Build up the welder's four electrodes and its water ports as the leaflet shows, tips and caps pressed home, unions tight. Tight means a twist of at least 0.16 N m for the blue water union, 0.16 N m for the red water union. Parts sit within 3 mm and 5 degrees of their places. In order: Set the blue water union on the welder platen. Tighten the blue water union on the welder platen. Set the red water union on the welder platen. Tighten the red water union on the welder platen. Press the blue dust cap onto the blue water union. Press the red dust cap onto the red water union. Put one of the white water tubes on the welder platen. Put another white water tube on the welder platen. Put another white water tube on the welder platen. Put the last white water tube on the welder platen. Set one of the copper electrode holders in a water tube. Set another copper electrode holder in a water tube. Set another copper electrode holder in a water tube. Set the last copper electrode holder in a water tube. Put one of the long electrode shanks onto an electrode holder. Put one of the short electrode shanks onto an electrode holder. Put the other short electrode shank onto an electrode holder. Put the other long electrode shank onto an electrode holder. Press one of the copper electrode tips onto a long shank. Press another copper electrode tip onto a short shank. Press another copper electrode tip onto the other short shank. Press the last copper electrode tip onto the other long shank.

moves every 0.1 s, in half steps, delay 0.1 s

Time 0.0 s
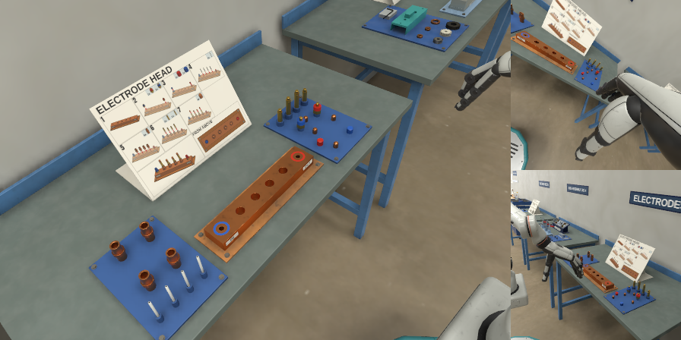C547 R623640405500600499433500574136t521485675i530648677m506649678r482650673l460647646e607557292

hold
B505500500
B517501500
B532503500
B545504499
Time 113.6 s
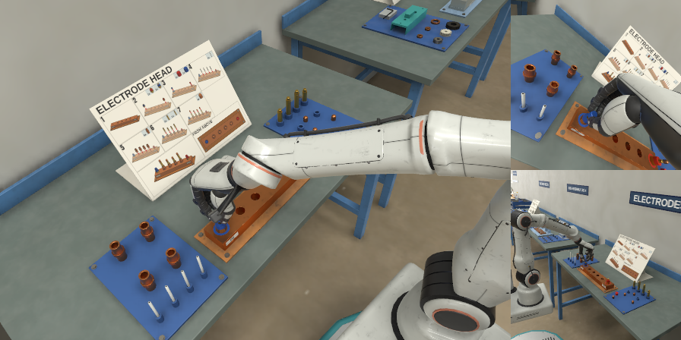C547 R470687385500600503424498565008t520552676i534581677m509581678r485561579l469559572e587586328

R502510501
R502508501
hold
hold
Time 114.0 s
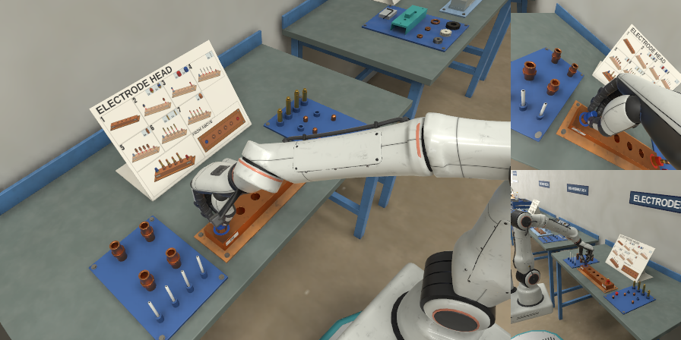C547 R470689385500600503424498565008t520552676i534581677m509581678r485561579l469559572e587586328

hold
R502502501t503524491i497487495m500488495
R502506501
R503510499
R501512498
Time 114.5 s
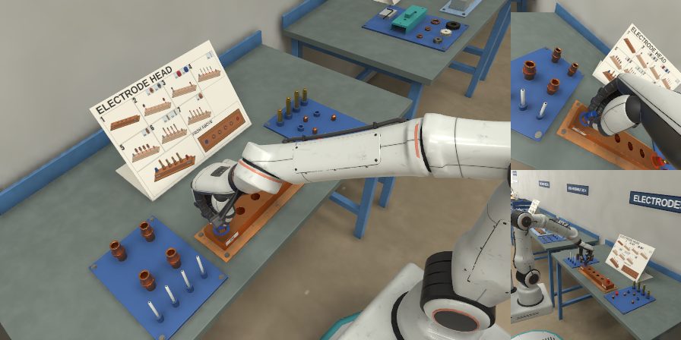C547 R470690385499600503424498565008t521552676i534581677m509581678r485561579l469559572e586586328

R500512500
R502516501
R503522499
R503524499
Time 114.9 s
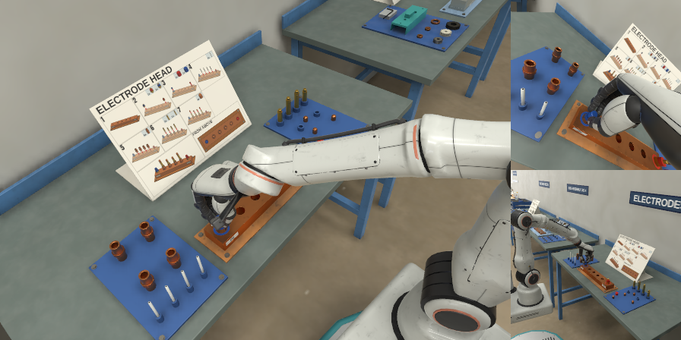C547 R469691385499600503424497565008t521552676i534581677m509580677r485561579l469559572e586586328

R503524499t503527490i497490497m499488495
R503522499
R504512498
R504502498i498490496
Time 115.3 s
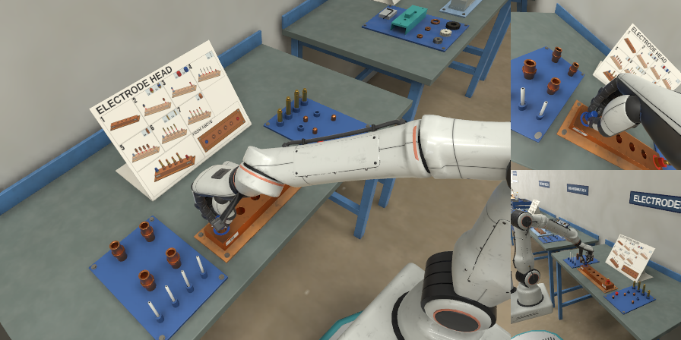C547 R469691385499600504424497565008t521551676i533581677m509580677r485561579l469559572e586586328

R503496499
R503492499
R503490499
hold
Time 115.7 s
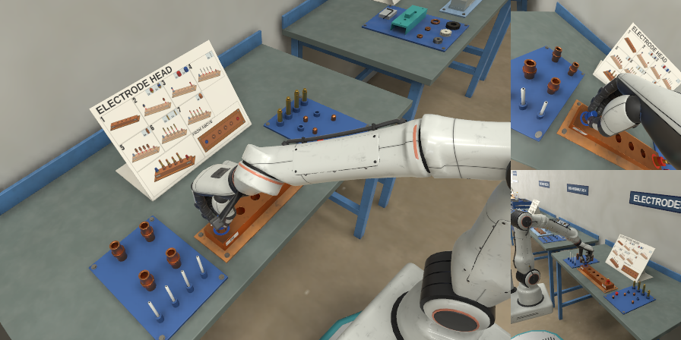C547 R470690385500600503424498565008t521552676i534582678m509581678r485561579l469559572e586586328

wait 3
R502496501499502502500t501513496i499494498m499493497
R502498501t500499500i500499500m500499500
R503498499500504500500i500501500m500501500
Rt500499500i500502500m500502500
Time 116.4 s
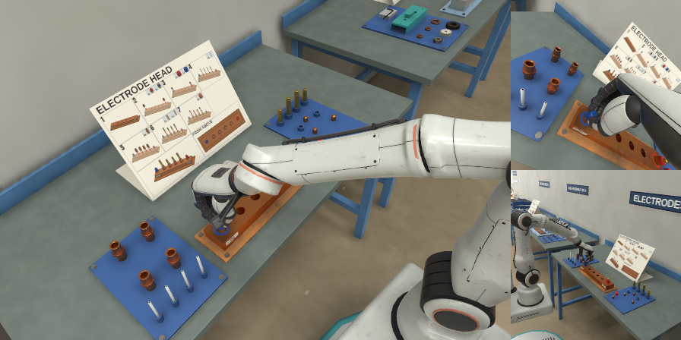C547 R469690385499600502425498566010t521551676i534582678m509581678r485561579l469559572e586586328

R503498499500502500500t500499500i500502500m500502500
R502496501500504500500t500498500i500503500m500503500
R502476501500502500500t500492500i499508500m500509500r500498505l501498505
R507456504500498500500t500493500i499508500m500508499
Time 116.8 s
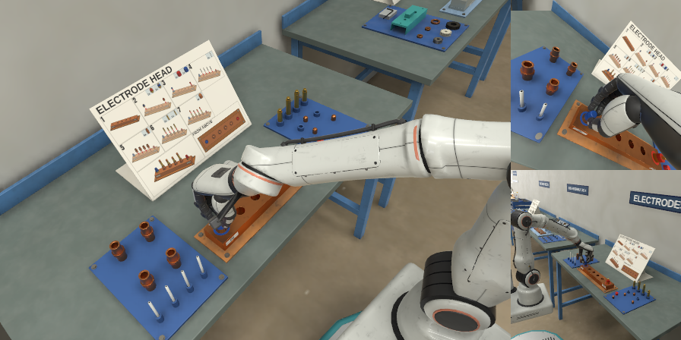C547 R470690385499600503427498568015t521549677i534585678m509584678r485561579l469559572e586586328

R527446529500490500500i500505500m500505500r500497510l501497508
R547452553500484500500i500499500r500499506l500499505
R559464565500482500500i500498500m500499500r500500505l500500504
R559478565500480500500r500500503l501500502
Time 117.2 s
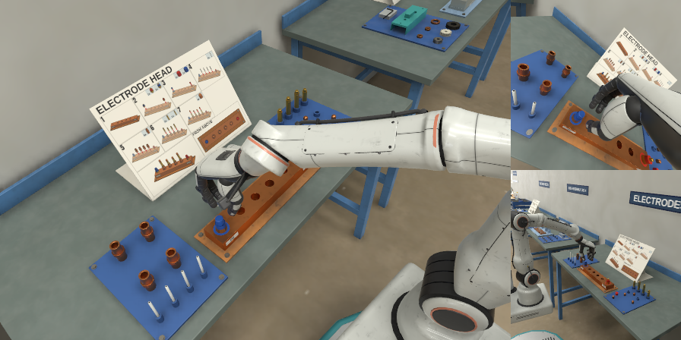C547 R474680390499600503423498563028t521542677i534592678m509592678r486558589l469556580e591586325

R554486561498478499500r500500503l501500502
R553490559499478497500l501500502
R553492559501478498500r500499502l500500502
R555496560501476498500
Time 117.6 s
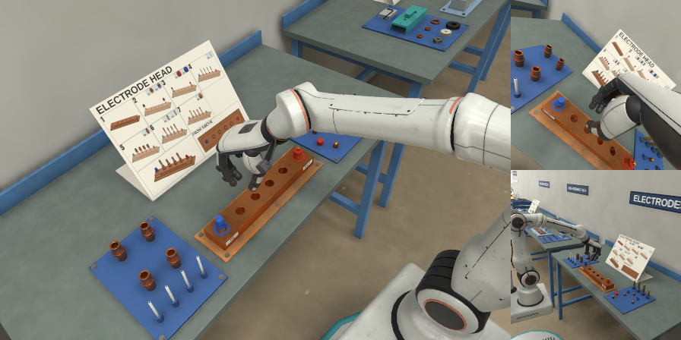C547 R486677404499600501413498550028t521542677i534591678m509591678r486558592l469556582e592587323

R557498564501472498500r500499501l501499501
R561498568501470498500r500500501l501499501
R565500571499468497500
R569504575499466497500
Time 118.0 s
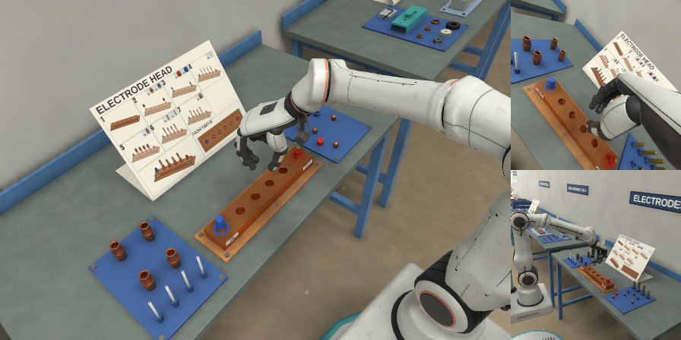C547 R498676417498600501405498532027t521542677i534591678m509591678r486557593l470555584e587586327

R569508578499464497500
R569510575499464497500
R569514575499464497500
R571518579500464496500
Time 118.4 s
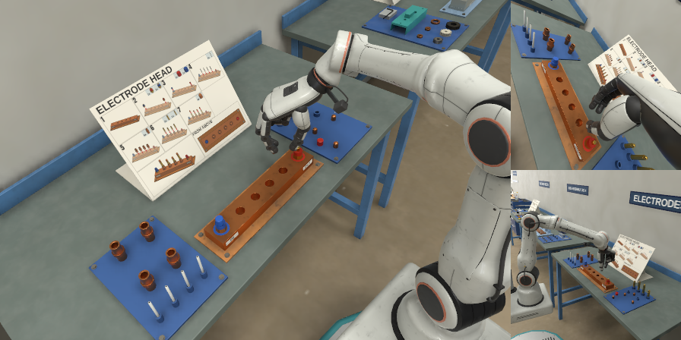C547 R512677434498600501400498505027t521542677i534591678m509591678r486557594l470555585e581587342

R571522579500466496500
R570526576499468494500
R570534574499470494500
R563544569499474497500
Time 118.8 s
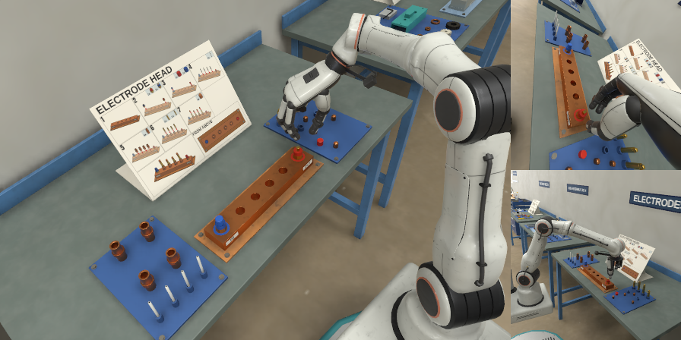C547 R527681451498600501402498479027t521542677i534591678m509591678r486557594l470555585e579594364

R555556560499478497500
R543564545500482496500
R523558524500488496500
R507542507500494496500
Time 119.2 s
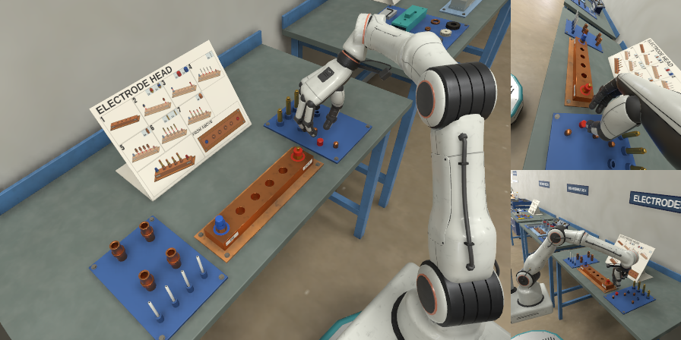C547 R539692464498600500407498463027t521542677i534591678m509591678r486557594l470555585e580604382

R501520498
hold
hold
hold
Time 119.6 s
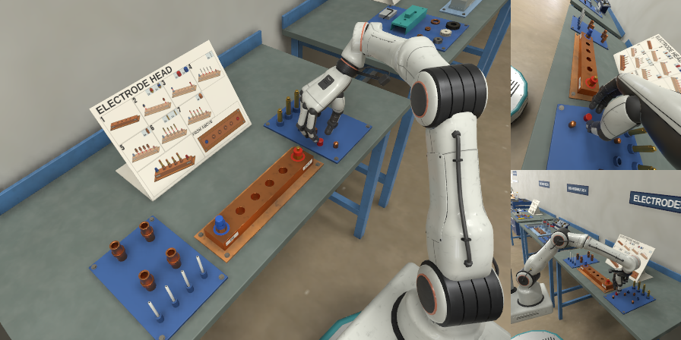C547 R540698465500600499408500460027t521542677i534591678m509591678r486557594l470555585e580607385

hold
hold
R500498496
hold
hold
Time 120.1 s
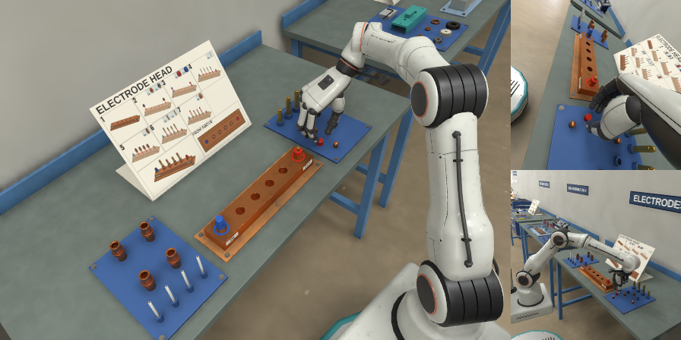C547 R540698465500600500408500460027t521542677i534591678m509591678r486557594l470555585e580606384

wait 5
R499500497
R501508498
R501518498
R503524499
R501524498
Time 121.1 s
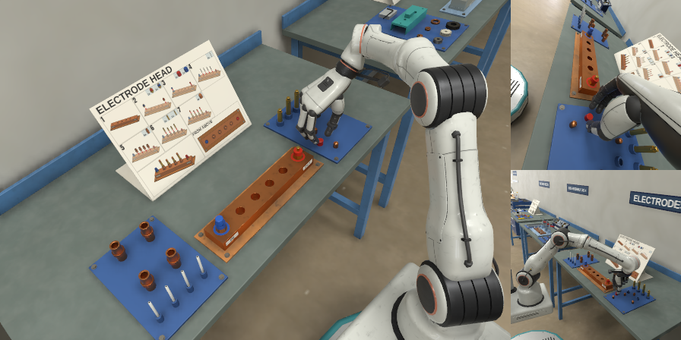C547 R540700465500600500408500460027t521542677i534591678m509591678r486557594l470555585e580607385

R501518498
R501510498
hold
hold
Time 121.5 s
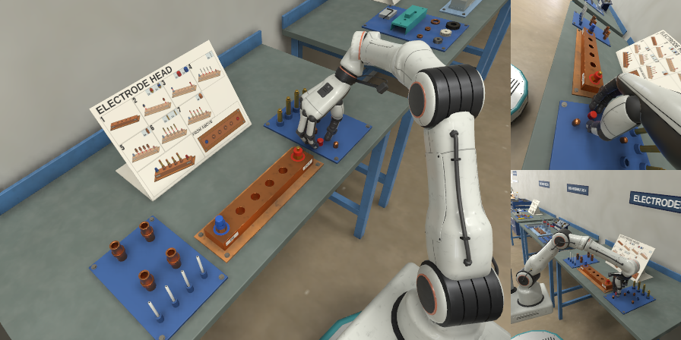C547 R540705465500600499408500460027t521542677i534591678m509591678r486557594l470555585e579608386

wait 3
Rt500505500i500495500m500495500
R500498496502502501500
R500498496502504501500i500495500m500495500
R502500497500504500500t500505500i500495500m500495500
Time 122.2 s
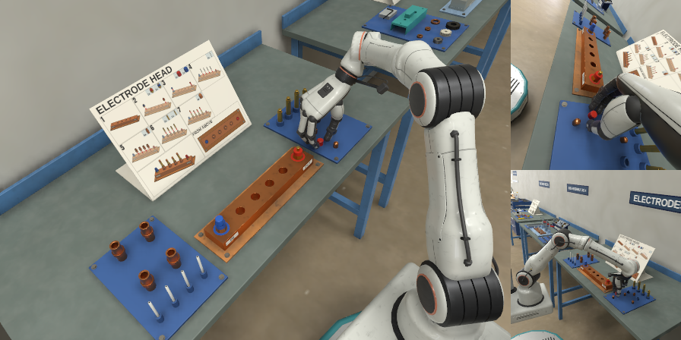C547 R540704465500600500408500461021t521545677i534587678m509587678r486557594l470555585e580607385

Rt500504500i500495500m500495500
R501498498500502500500t501504500i500495500m500495500
R499500497499504502500t501500500i500495500m500498500
R499500497499504502500t501509497i499496498m500496498r500500498l500500499
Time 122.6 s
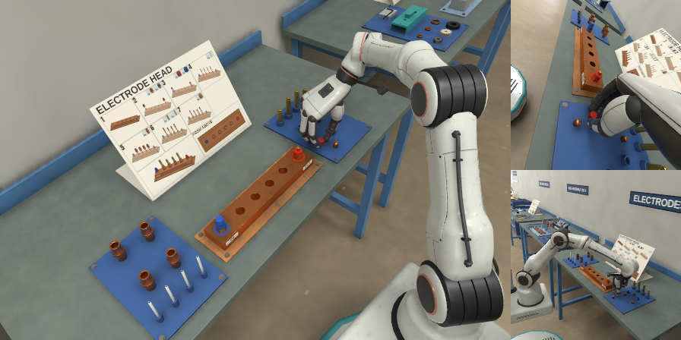C547 R541704465501600500407501463013t521548677i534582678m509582678r486557594l470555585e580607385

R499500497500504500500t502519494i498493497m499493496r500500496l501500496
R499496497500504500500t503527491i498490496m499489495r500500496
R499476497502510501500m499490495r500500496l501501496
R500454496502516501500i498488496m499489495r500500496l501501496
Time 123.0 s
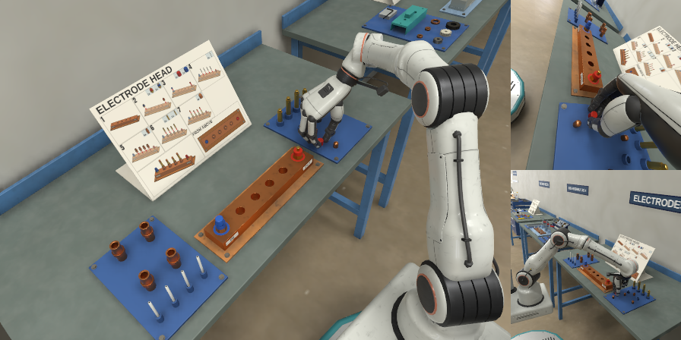C547 R540704465500600499406500466009t521551676i534581678m509581677r486557591l470555581e580606384

R496444491500526500500r500500496
R491448488500534500500r500501496l501501497
R486454484500536500500m500489495r500501496l500501497
R484458481502536501500
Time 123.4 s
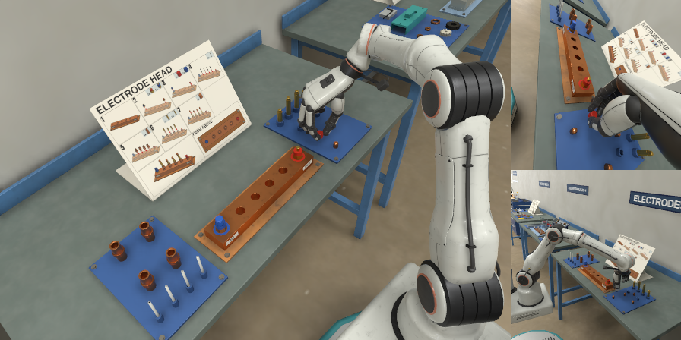C547 R539695464500600500401500484008t521552676i534581678m508581677r486557586l470557577e581600376

R482464480502536501500t502523492r500501496l500501497
R483468478502536501500
R481474477502534501500
R479476473502534501500r499502498l500501499
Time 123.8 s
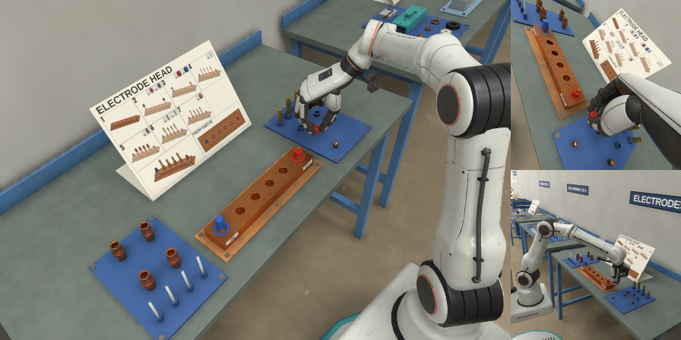C547 R535687460500600500401500512008t521551676i534581678m509581677r486558582l470558574e581593363

R476478471500536500500
R476482471502534501500
R474486470502534501500r500502499
R473488467502534501500
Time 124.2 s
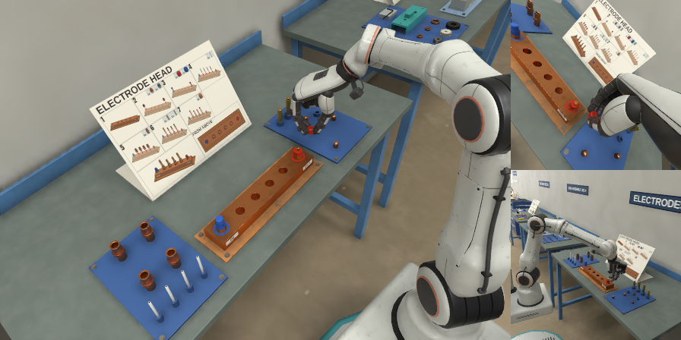C547 R530683454500600500407500538008t521551676i534581678m509581677r486560580l469559573e582589350

R468494464500534500500
R466500460500532500500
R472512469502524501500
R484520481502514501500
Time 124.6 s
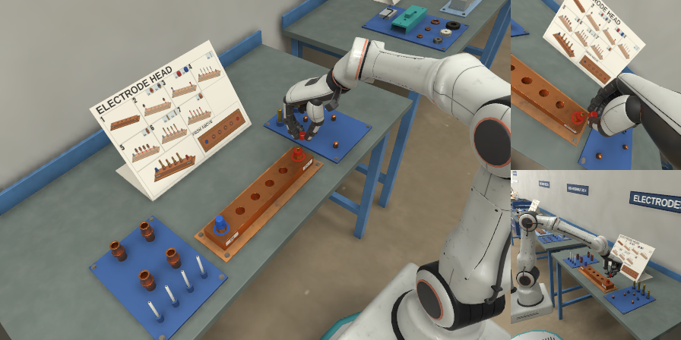C547 R524682447500600499420500560008t521551676i534581678m509581677r486561580l469559573e583587337

R492516490500506500500
hold
hold
hold
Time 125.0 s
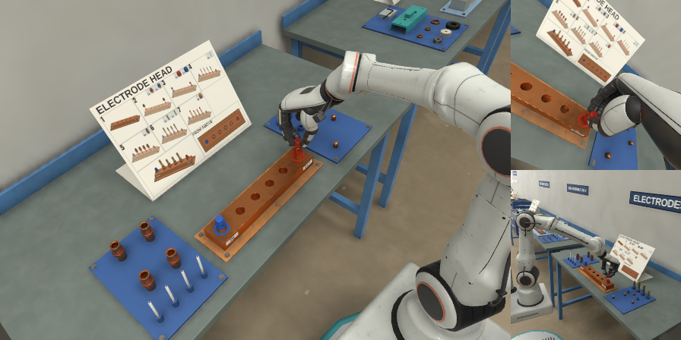C547 R521685444500600500425500566008t521551676i534581678m509581677r486561580l469559573e583587335

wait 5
R503506499
R503512499
R501514498
R501512498
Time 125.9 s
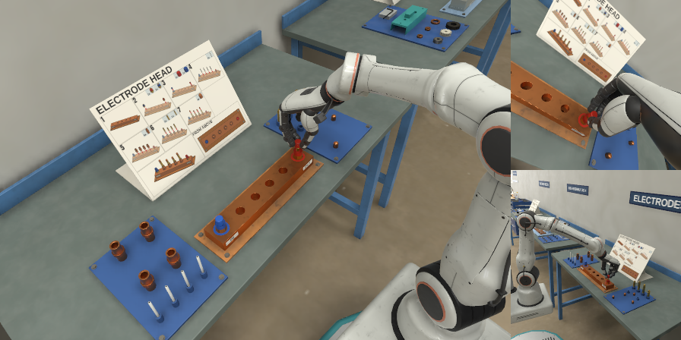C547 R522686444500600500424500566008t521551676i534581678m509581677r486561580l469559573e583587335

R501510498
R501508498
R501506498t501523492i497488495
hold
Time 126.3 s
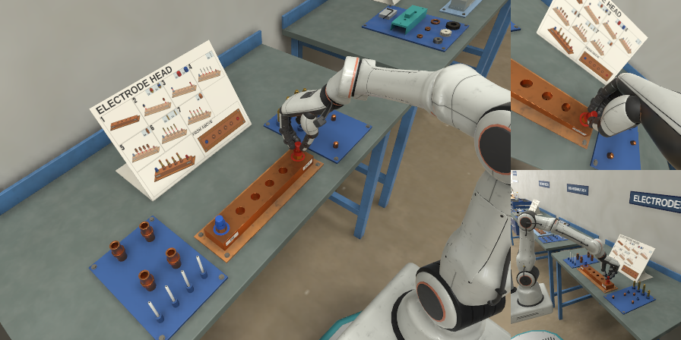C547 R522689444500600500424500565008t521551676i534581678m509581677r486561580l469559573e583587336

hold
hold
R501502498t503525491i497488495
R501504498
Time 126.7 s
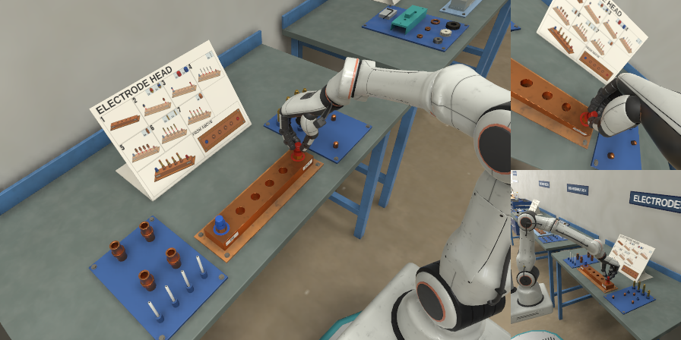C547 R522689444500600500424500565008t520551676i534580677m509581677r486561580l469559573e583587336

R501508498
R501512498
R501514498
R501518498
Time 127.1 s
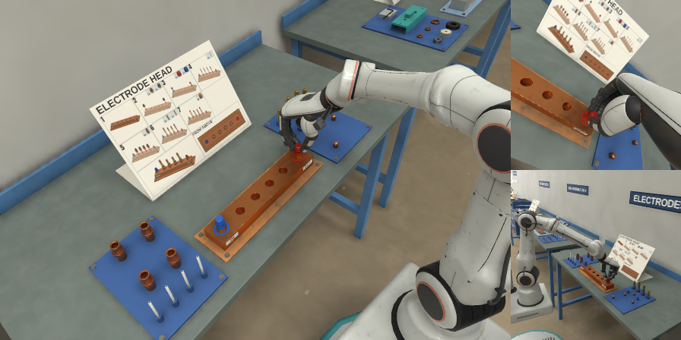C547 R521690444500600500424500565008t520551676i533580677m509581677r486561580l469559573e583587337

R501522498
R501524498
R501524498t504526490i498489496m500489495
hold
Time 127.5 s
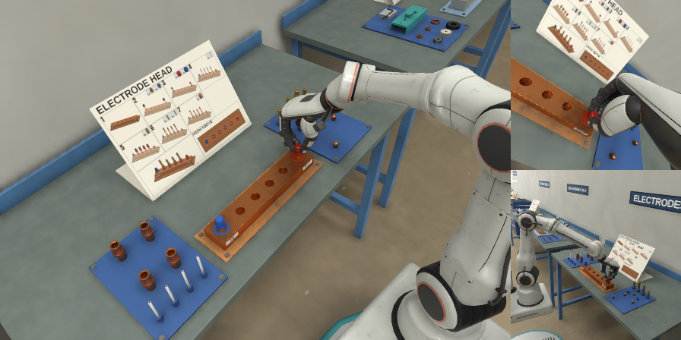C547 R521691444499600501424499565007t520551676i533579677m509580676r486561580l469559573e583587337

R502514497m499489496
R502502497
R502496497m499489496
R501492498
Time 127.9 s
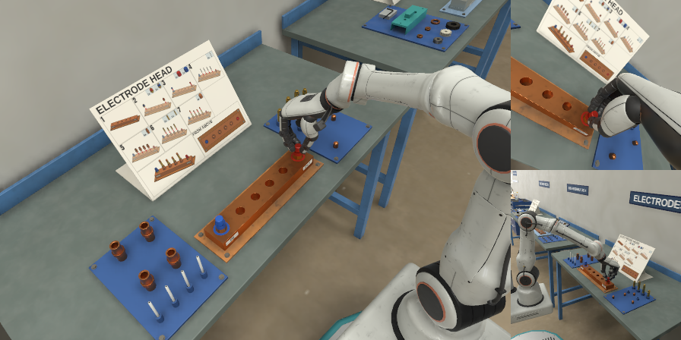C547 R521691444500600501424499565007t521552676i534580677m508580677r486561580l469559573e583587337

R501492498
R501492498
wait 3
Rt502520493i497492497m500488495
Rt501504499i500510503m499482485
Rt500476505i497532506m499477465r500499502l501499502
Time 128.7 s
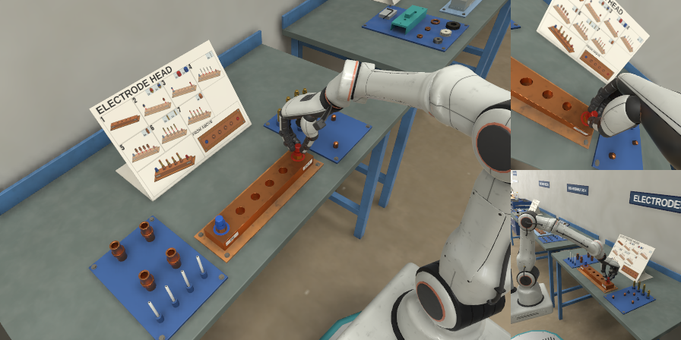C547 R522691444500600500424500565008t521552676i533581677m509581677r486561580l469559573e583587337

Rt498451503i491560501m499479444r500497509l501498505
Rt497446500i491548498m501488441r500497511l502496506
Rt501459496i493532494m502500467r500498509l500498506
Rt502478496i495515495r500499507
